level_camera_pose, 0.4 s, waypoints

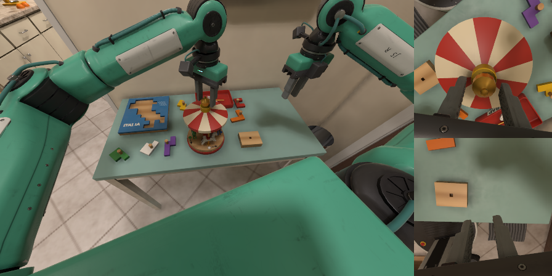R 277 282 392, 0 100 0, 95 0 32, 27. L -3 293 374, 0 100 0, -78 0 62, 44. Camera 512, 0 81 59, 100 0 0
R569571348500600500595500532027 L499573344500600500422500562044

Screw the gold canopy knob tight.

R569571348500600500595500531027 L499573343500600499400500495044
